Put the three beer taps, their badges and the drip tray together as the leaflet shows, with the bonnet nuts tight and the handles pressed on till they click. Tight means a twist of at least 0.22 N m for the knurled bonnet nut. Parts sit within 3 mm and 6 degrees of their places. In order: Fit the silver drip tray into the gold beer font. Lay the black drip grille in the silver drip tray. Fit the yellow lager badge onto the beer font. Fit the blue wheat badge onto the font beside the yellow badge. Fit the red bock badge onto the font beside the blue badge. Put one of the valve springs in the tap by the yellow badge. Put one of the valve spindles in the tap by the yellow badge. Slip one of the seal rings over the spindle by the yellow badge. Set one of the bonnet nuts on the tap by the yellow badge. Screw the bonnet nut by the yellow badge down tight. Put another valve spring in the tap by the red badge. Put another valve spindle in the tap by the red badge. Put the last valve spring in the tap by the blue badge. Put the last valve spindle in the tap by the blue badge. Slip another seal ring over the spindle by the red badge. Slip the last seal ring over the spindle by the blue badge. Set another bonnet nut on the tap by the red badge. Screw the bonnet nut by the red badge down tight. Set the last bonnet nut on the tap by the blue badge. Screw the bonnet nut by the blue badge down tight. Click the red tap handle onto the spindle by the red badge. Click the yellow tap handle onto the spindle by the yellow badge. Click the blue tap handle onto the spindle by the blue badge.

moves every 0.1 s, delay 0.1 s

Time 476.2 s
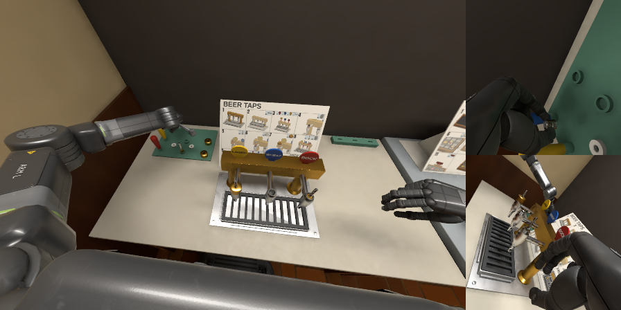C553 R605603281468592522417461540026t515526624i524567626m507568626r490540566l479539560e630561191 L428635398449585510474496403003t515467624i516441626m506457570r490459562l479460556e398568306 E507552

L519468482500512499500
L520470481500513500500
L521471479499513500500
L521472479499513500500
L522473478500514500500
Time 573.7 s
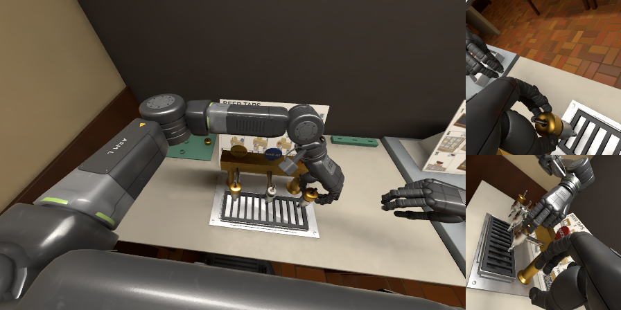C553 R604603281468592522417461540026t515526624i524567626m507568626r490540566l479539560e629561191 L562607294495600503423495564029t515476624i525432625m506431625r490458556l478458551e463560322 E507552

L499500501500520500500
L499500501500518500500
L499500501500515500500
L499500501500511500500
hold
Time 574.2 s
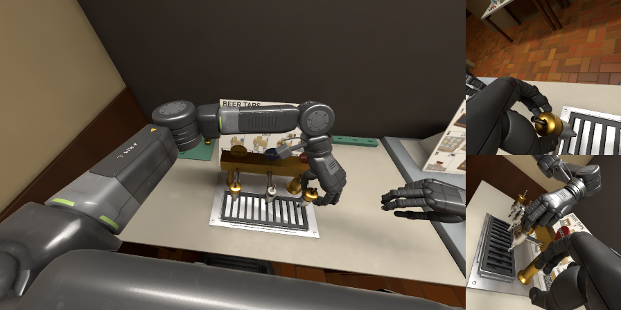C553 R604603281468592522417461540026t515526624i524567626m507568626r490540566l479539560e629561191 L561607293496600504444495583029t515476624i525432625m506431625r490458556l478458551e470563320 E507552

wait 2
L499501501t499493498i499504499m500503499
Lt500498500i500501500m500501500
Lt500501500i500499500m500499500
Lt500502500i500498500m500499500
Lt500502500i500498500m500498500
Lt500503500i500498500m500498500
L499499500t500506500i500494500m500493500r500501502l500501501
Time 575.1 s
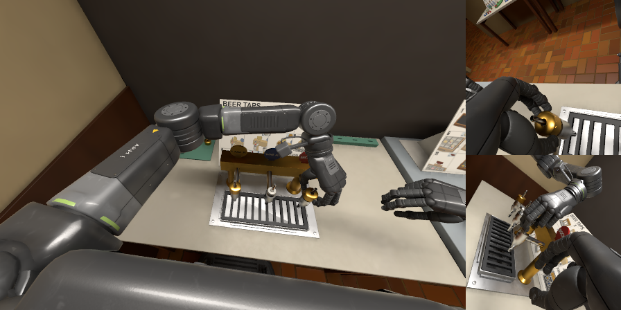C553 R604603281468592522417461540026t515526624i524567626m507568626r490540566l479539560e629561191 L561608293496600504448495585034t515478624i525429625m506429625r490458556l478458551e471564320 E507552

Li499494500r500503503l500501503
Lr500502506l500501503
Lm501499500r500501504l501502505
L499499500500498500500r500500503l500500503e500496501
L499499500500491500500r500500502l500500503e494487504
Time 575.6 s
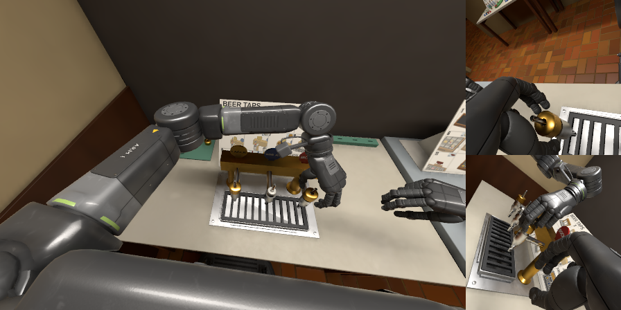C553 R604603281468592522417461540026t515526624i524567626m507568626r490540566l479539560e629561191 L561608293496600504448495585046t515484624i524423625m506422625r490460562l478460555e471564320 E507552

L499499501500481500500r500500502l500500502
L498499501500467500500r500500502
L498499500500458500500r500500502l500500501
L499499500500456499500l500500501
L499499499500456499500r500500501e488484503
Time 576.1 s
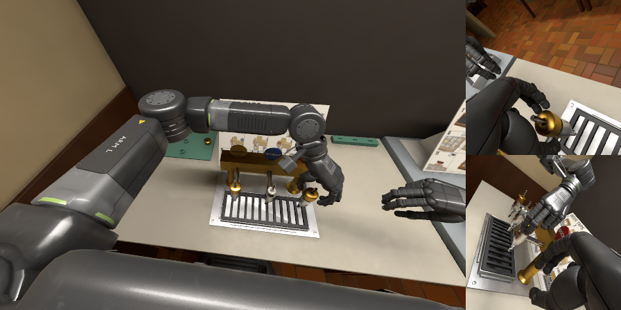C553 R604603281468592522417461540026t515526624i524567626m507568626r490540566l479539560e629561191 L562608294494600503419494558046t515484624i524423625m507422625r490460565l478460558e463557323 E507552

L499499499500456499500l501501501e495501500
L500499500500455500500
L500498501500454500500
L500500501500453500500
L500499501500451499500
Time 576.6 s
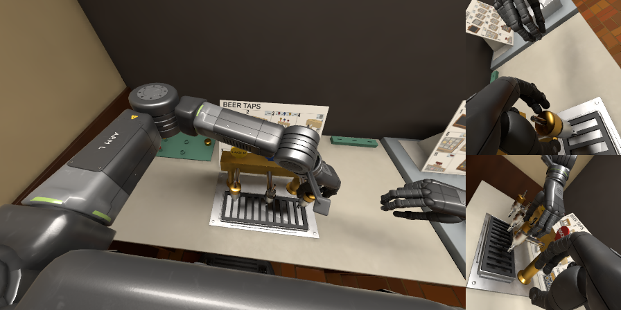C553 R604604281468592522417461540026t515526624i524567626m507568626r490540566l479539560e629561192 L561609297494600499401494487046t515484624i524423625m507422625r490460566l479461560e461555323 E507552

L500500501500451500500
L499500500501452500500
L499500500501453501500
L499499500501461501500e537503485
L499499500500471501500e528495488
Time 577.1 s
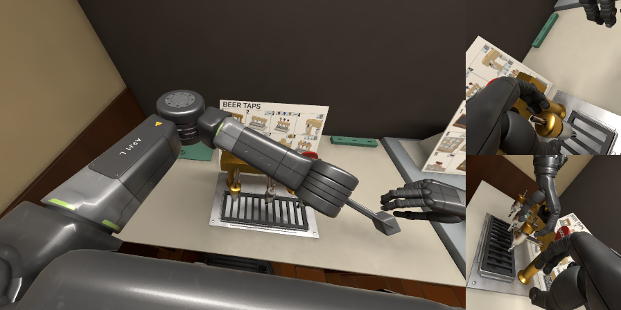C553 R604603281468592522417461540026t515526624i524567626m507568626r490540566l479539560e629561192 L559609299498600496435495424046t515484624i524423625m507422625r490460566l479461560e476557319 E507552

L498500501500484501500
hold
hold
L499499500500500500500
hold
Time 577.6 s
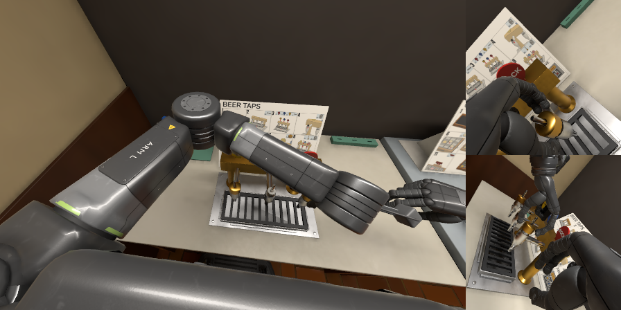C553 R604603281468592522417461540026t515526624i524567626m507568626r490540566l479539560e629561192 L557609299499600495465495407046t515484624i524423625m507422625r490460566l479461560e483556316 E507552

hold
Lt500495500i500505500m500505500
hold
Lt500495500i500505500m500505500
Lt500496500i500505500m500505500
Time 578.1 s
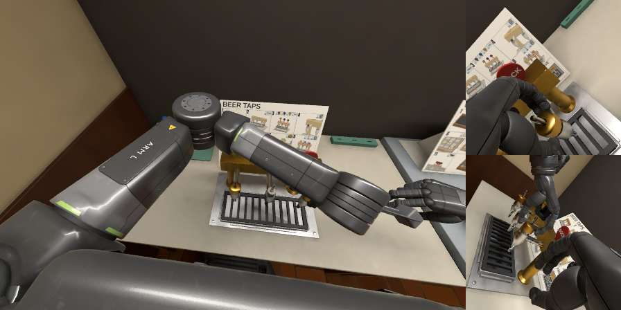C553 R604603281468592522417461540026t515526624i524567626m507568626r490540566l479539560e629561192 L558608299499600495465495407041t515482625i524426625m507425625r490460566l479461560e483556316 E507552

Lt500496500i500505500m500505500
Lt500496500i500505500m500505500
Lt500499500i500501500m500501500
Lt500494499i499502499m500502499l500500499
Lt501490498i499504499m500504498r500500497l500500498
Lt501488497i499506499m499506498l501500497
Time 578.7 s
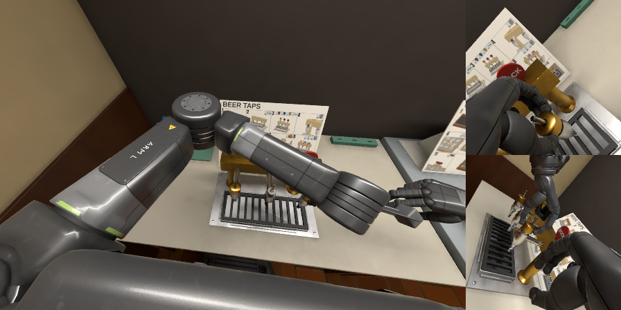C553 R604603281468592522417461540026t515526624i524567626m507568626r490540566l479539560e629561192 L558608299499600495465495407031t515477625i524431625m507431626r490460565l479461559e483556316 E507552

L499500501500502500500r500500497
L499500501500507500500t501489497i499507498m500507498r500500497l501500497
L499500501500515500500r500500497
L499499501500524500500m500506498r500500497l500500498
L498499500499530500500t500488498r500500497l500500498e475507510
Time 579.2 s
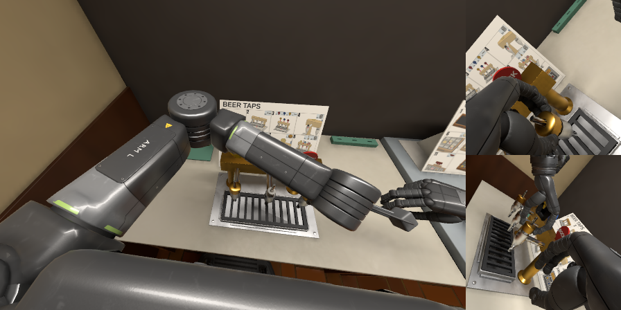C553 R604603281468592522417461540026t515526624i524567626m507568626r490540566l479539560e629561192 L558609299498600496452495412030t516476624i523432625m506432625r491460560l480461555e481555317 E507552

L498499501499533500500
L498499501499533500500r499499498l500499498
L498499500500533499500
L499499500500533499500
L499499500500534500500t499488497i500507499r500499499l500499499
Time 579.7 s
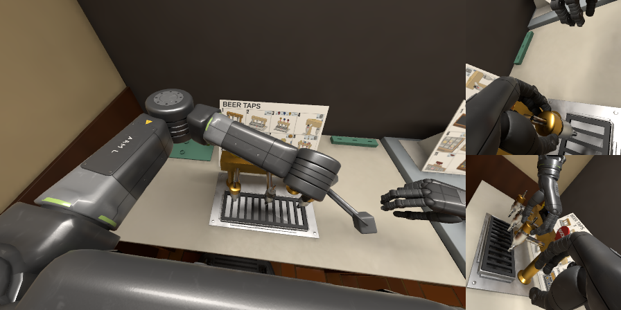C553 R604603281468592522417461540026t515526624i524567626m507568626r490540566l479539560e629561192 L560608298495600497413495451030t516476624i523431625m506432625r490460557l479460552e468557321 E507552

L499499500499533500500
L499499501499533500500
L499499500499533499500r500498499l500499499
L499499500500533499500
L498500500500533499500
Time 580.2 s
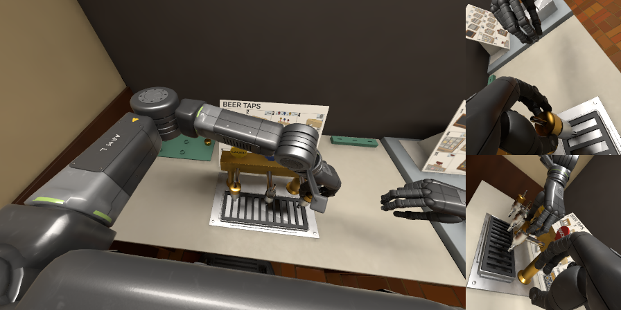C553 R604603281468592522417461540026t515526624i524567626m507568626r490540566l479539560e629561191 L562608296494600500400494505030t515476624i524432625m506432625r490458556l478459551e460557323 E507552

L498500500500533500500
L499500500500533500500
L499500500500534500500
L499500500500533500500e518507496
L499500501500533500500
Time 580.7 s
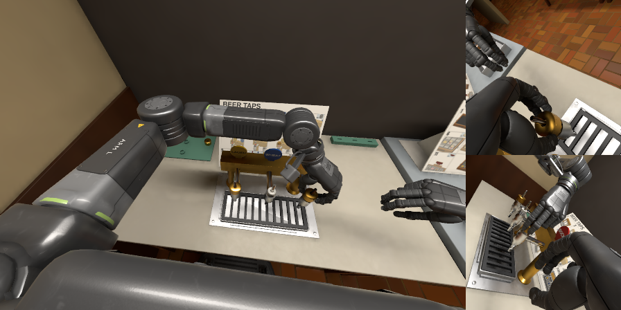C553 R604603281468592522417461540026t515526624i524567626m507568626r490540566l479539560e629561191 L562608294495600502418495557029t515476624i524432626m506432625r490457556l478458551e462561323 E507552

L499500500500530500500
L499500500500524500500
L499499500500516500500
hold
hold
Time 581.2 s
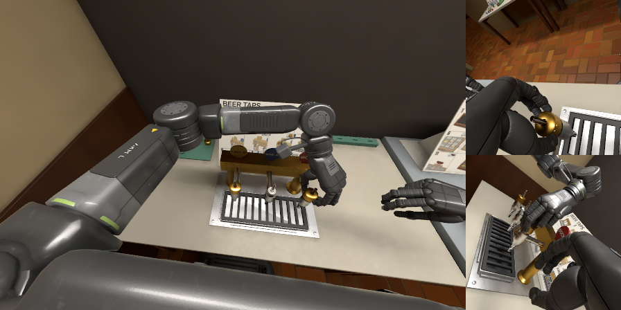C553 R604603281468592522417461540026t515526624i524567626m507568626r490540566l479539560e629561191 L561608293497600504447495585029t515476624i524432626m506432625r490457556l478458551e470563320 E507552

hold
Lt500493499i499503499m500503499
Lt500499500i500501500m500501500
Lt500501500i500499500m500499500
Lt500501500i500498500m500498500
Lt500502500i500498500m500498500
Lt500502500i500497500m500497500
Lt500506500i500493500m500493500r500502502l500501501
Lt500505500r500502506l501502505
Lr500500505l500501504
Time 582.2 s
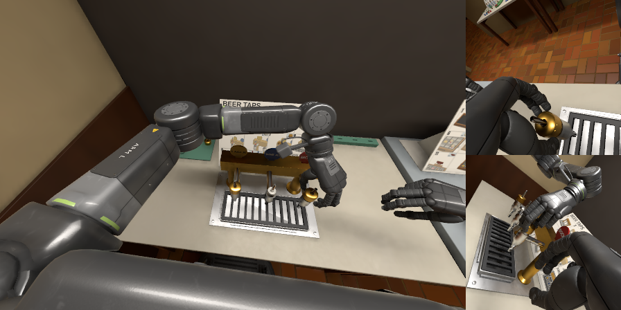C553 R604603281468592522417461540026t515526624i524567626m507568626r490540566l479539560e629561191 L561608293496600504448495585042t515482625i524425626m506425625r490459557l478459551e471563320 E507552

Lr500500503l501502504
Lr500500502l500501504
Ll500501504
L499500501500497500500r500500502
L499500501500489500500r500500502e493496503
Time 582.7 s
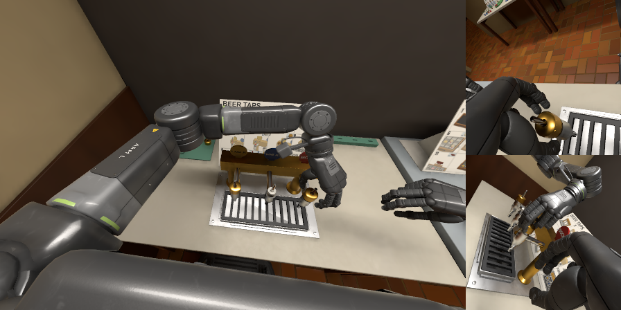C553 R604603281468592522417461540026t515526624i524567626m507568626r490540566l479539560e629561191 L561608293496600504448495585046t515484624i524423626m506423625r490459563l478461559e471563320 E507552

L498500501500478500500
L498499501500465500500r500500502
L499499500500457499500
L499499499500455499500
L499499499500456500500e489486503
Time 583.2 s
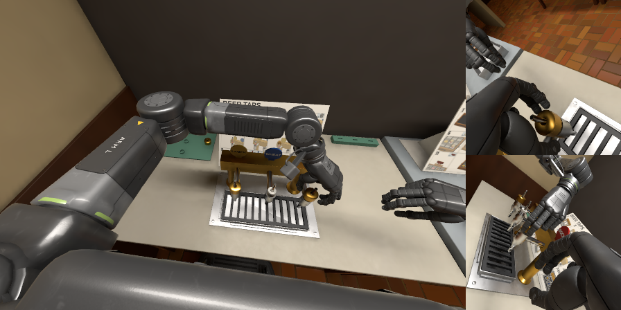C553 R604603281468592522417461540026t515526624i524567626m507568626r490540566l479539560e629561191 L562608295495600502413494549047t515484624i524423626m506423625r490459565l478461559e462559322 E507552

L499499499500455500500r500501501e497507500
L500499500500453500500e505515498
L500499501500452499500
L500498501500452499500
L499499500500452500500
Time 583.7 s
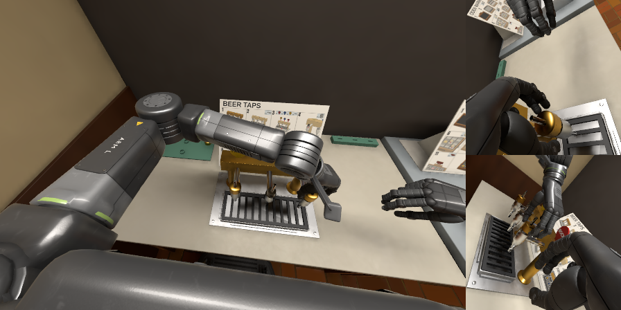C553 R604603281468592522417461540026t515526624i524567626m507568626r490540566l479539560e629561191 L561608298495600498404495474047t515484624i524423626m506423625r490460566l478461559e461560323 E507552

L499499500500452501500
L499500501501452501500e542498487
L499500501501455501500e541494485
L499500501501464501500
L498499500500475501500
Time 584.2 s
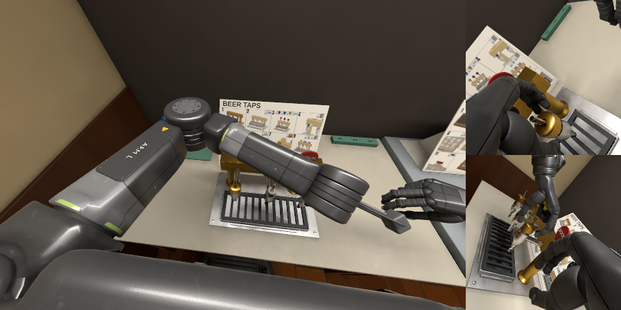C553 R604603281468592522417461540026t515526624i524567626m507568626r490540566l479539560e629561192 L558608299498600495450495414047t515484624i524423626m506423625r490460566l478461559e477560318 E507552

L498500500500487501500
hold
L499500501
hold
L499500501500500500500t500498500i500502500m500501500
Lt500495500i500506500m500505500
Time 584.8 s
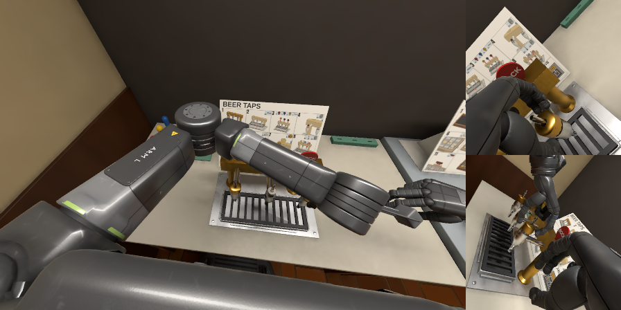C553 R604603281468592522417461540026t515526624i524567626m507568626r490540566l479539560e629561192 L558609299498600495465495407047t515484624i524423626m506423625r490460566l478461559e483561315 E507552

Lt500495500
Lt500495500i500506500m500505500
Lt500496500i500506500m500505500
Lt500496500i500506500m500505500
Lt500495500i499501500m500505500
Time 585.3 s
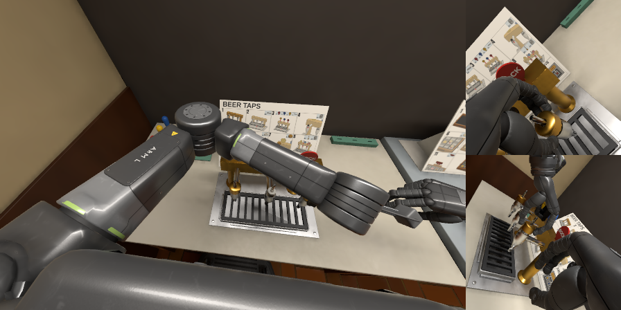C553 R604603281468592522417461540026t515526624i524567626m507568626r490540566l479539560e629561192 L558609299498600495465495407033t515478625i524430626m506429625r490460566l478461559e483561315 E507552

Lt500498499i499503499m500501499
Lt501494499i499505499m500502499r500499499
Lt501491498i499507499m500503499r500500497l501499497
Li499506499m500504499
L499499500500504500500r500500497
L499499500500509500500r500500497l501500498
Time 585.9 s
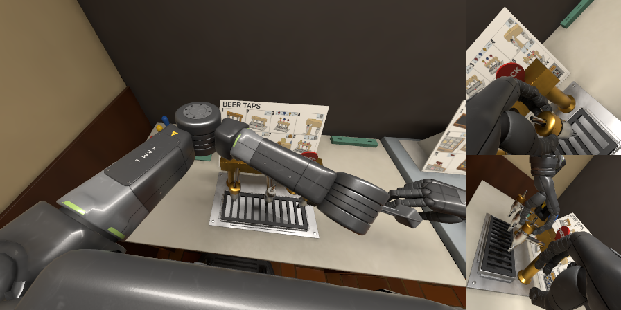C553 R604603281468592522417461540026t515526624i524567626m507568626r490540566l479539560e629561192 L558609299498600495464495407030t515476624i524432626m506431625r491460564l479460557e483561315 E507552

L499499501500518500500l500500498
L499499500499527500500r500500497l500500498e479493510
L498499500499532500500l500500498
L499499500500533500500t500491498r500500497l500499498
L499499500500533499500i500507498l500499498
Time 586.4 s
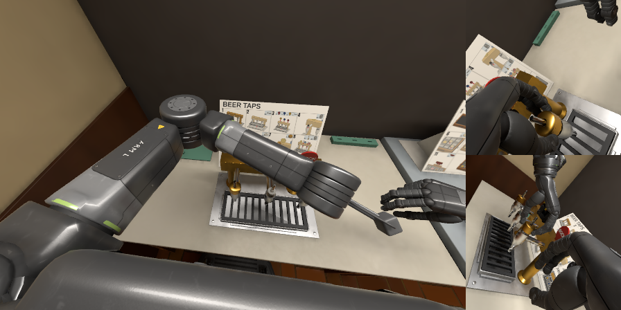C553 R604603281468592522417461540026t515526624i524567626m507568626r490540566l479539560e629561191 L559609299496600496432494427030t516476624i524431626m506431625r491460560l479460553e475559319 E507552

L499499500499533499500t499490498m500504498r499499498
L498499501499533500500t500489498l500499499
L499499501500533500500i499507498m500505498l500499499
L499499501500533500500r500499499e484495504
L499498500499533499500
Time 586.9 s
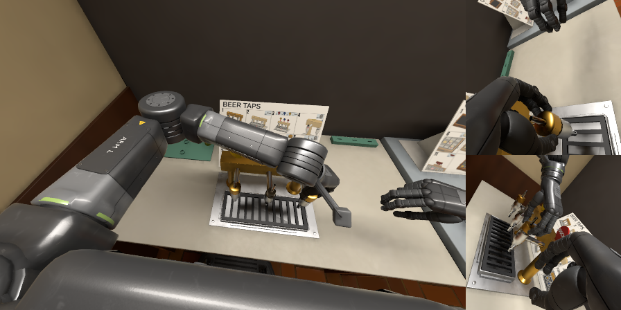C553 R604603281468592522417461540026t515526624i524567626m507568626r490540566l479539560e629561191 L561609298494600499403494475030t515476624i524432625m506431625r490459557l478458551e463559322 E507552

L499498501499533499500
L499499500499533499500r500499499
L499499501500533500500
L499498501500533500500
L499498501500533500500
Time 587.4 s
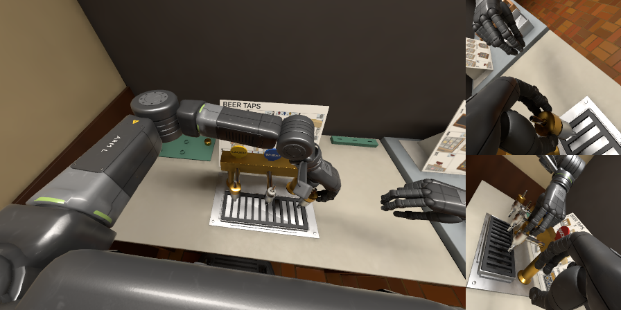C553 R604603281468592522417461540026t515526624i524567626m507568626r490540566l479539560e629561191 L562609296494600501405494530030t515476624i524432625m506432625r490458556l478458551e459558323 E507552

L498499500500533499500
L498499500500534499500e519508495
L499499500500534500500e523498495
L499498500500529500500
L499498500500521500500t499491498i499506499m500504499r500499500
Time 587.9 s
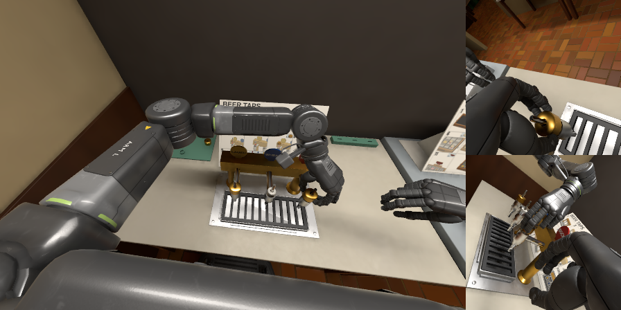C553 R604603281468592522417461540026t515526624i524567626m507568626r490540566l479539560e629561191 L562609293496600503435495576030t515476624i524432625m506432625r490458556l478458551e466562321 E507552

L499498500500513500500
hold
hold
hold
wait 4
Lt500494499i499504499m500502499
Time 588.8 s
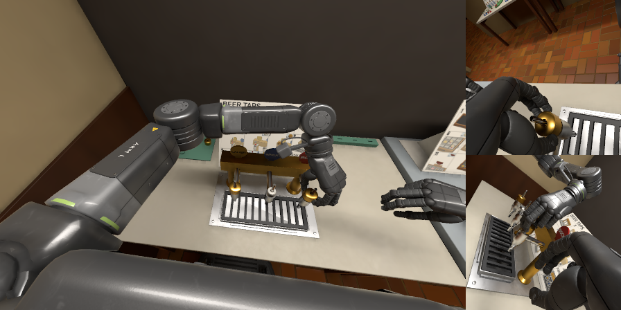C553 R604603281468592522417461540026t515526624i524567626m507568626r490540566l479539560e629561191 L561608293496600504448495585031t515477625i524432626m506431625r490457556l478458551e471562320 E507552

Lt500499500i500501500m500501500
Lt500501500i500499500m500499500
Lt500501500i500498500m500498500
L498498501t500502500i500498500m500498500
Lt500502500i500497500m500497500
Lt500506500i500493500m500493500r500501502l500501501
L499500500m500494500r500500504l501503503
Lt500503500r500501504l500502505
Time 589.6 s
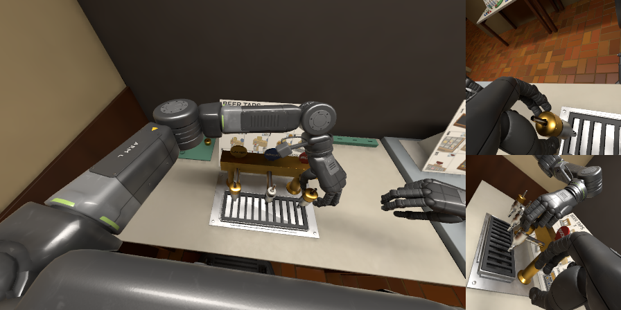C553 R604603281468592522417461540026t515526624i524567626m507568626r490540566l479539560e629561191 L561608293496600504448495585039t515481625i524427626m506427625r490457557l478459551e471562320 E507552

Lr500503504l500501503
L499499500r500502504l500500502
Lr500501505l501500502
L499499500500498500500
L499499500500491500500l500500502e494495503
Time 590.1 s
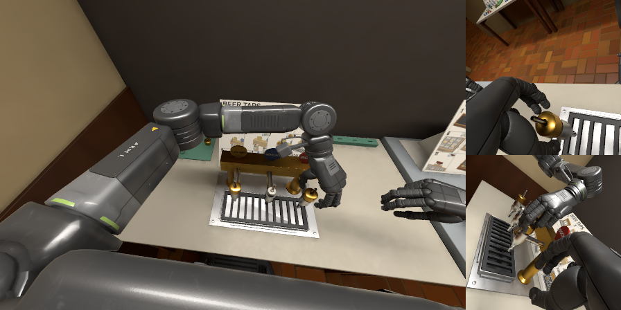C553 R604603281468592522417461540026t515526624i524567626m507568626r490540566l479539560e629561191 L561608293496600504448495585046t515484625i524423626m506423625r490460564l479461556e471562320 E507552

L499500501500480500500l500500502
L498500501500467500500
L498499500500459499500
L498498500500455499500l500500501
L498498499500456499500e488478503
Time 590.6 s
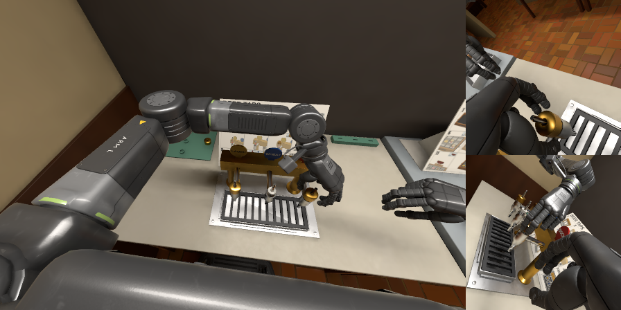C553 R604602281468592522417461540026t515526624i524567626m507568626r490540566l479539560e629561191 L562608294495600503419494558046t515484625i524423626m506423625r490460566l479461559e463557323 E507552

L499499499500456500500e496500500
L500500500500455500500e503512499
L500499501500453500500
L500499501500453500500
L500498500500452500500
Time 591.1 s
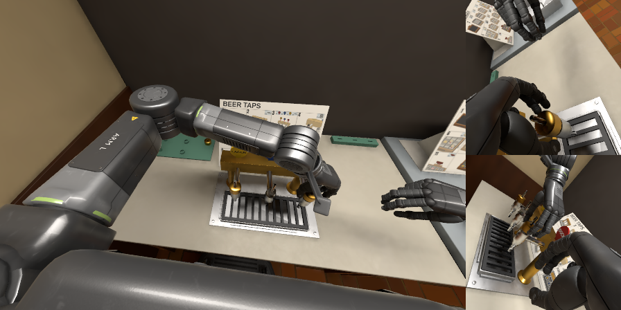C553 R604603281468592522417461540026t515526624i524567626m507568626r490540566l479539560e629561191 L561608297494600498401494486046t515484625i524423626m506423625r490460566l479461560e461556323 E507552

L499500500501452500500
L499500501501452500500
L499500501501453500500
L499500501500461501500e537499485
L498500501500471501500e528494488
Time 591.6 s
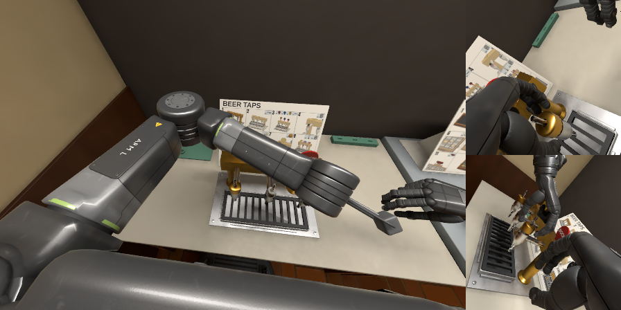C553 R604603281468592522417461540026t515526624i524567626m507568626r490540566l479539560e629561191 L559608299498600495435495424046t515484625i524423626m506423625r490460566l479461560e476558319 E507552

L498500501500484501500
L498500501500493501500
hold
hold
hold
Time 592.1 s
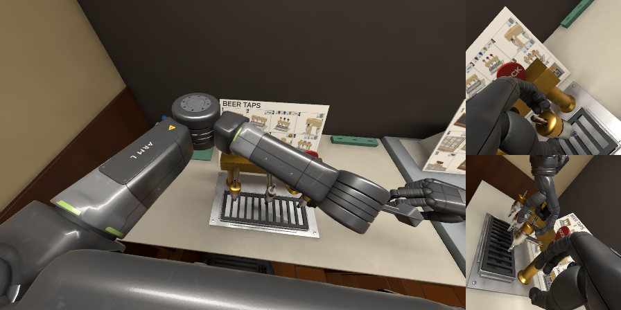C553 R604603281468592522417461540026t515526624i524567626m507568626r490540566l479539560e629561191 L557608299499600495465495406046t515484625i524423626m506423625r490460566l479461560e483556316 E507552

hold
hold
L499500500
hold
hold
L499500501
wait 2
Lt500494500i499507500m500505500
hold
Lt500494500i500507500m500505500
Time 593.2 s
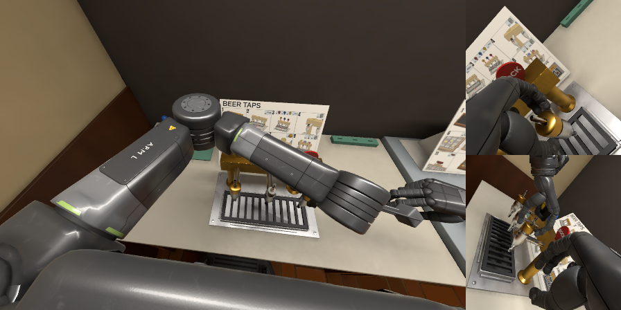C553 R604603281468592522417461540026t515526624i524567626m507568626r490540566l479539560e629561191 L557608299498600495465495407040t515481625i524426626m506425625r490460566l479461560e483556316 E507552

Lt500495500i500507500m500505500
Lt500495500i500507500m500505500
Lt500500499i500502499m500505500
L499500500500503500500m500505500
L499500500500508500500t500494499i499506499m500501500
